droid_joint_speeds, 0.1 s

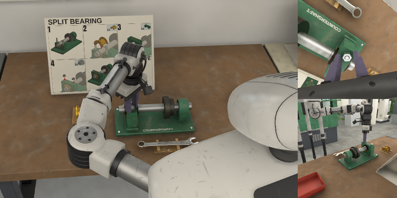R joints -47 95 87 90 -95 -93 106, 794 12 1001, 0 0 -100, -49 87 0, 26. Torso joints 690. Camera -80 343 1908, 67 -30 -68, -39 -92 3

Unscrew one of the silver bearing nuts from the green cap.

[0.00, -0.08, -0.09, 0.01, 0.09, -0.09, 2.00, 0.76, -0.002]
